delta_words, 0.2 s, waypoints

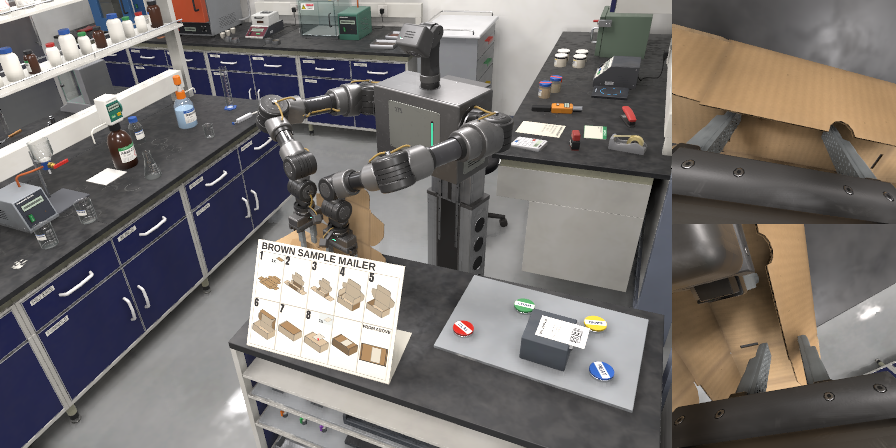R -188 1054 1543, -1 100 -1, -72 -2 -69, 34. L -79 1090 1462, 0 100 0, -69 0 72, 99. Base. Camera 1995, -5 54 84, 100 9 0

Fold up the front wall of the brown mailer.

R right 1 down 5 away 1 tipaway 0 close 1 L down 7 tipaway 0 open 1
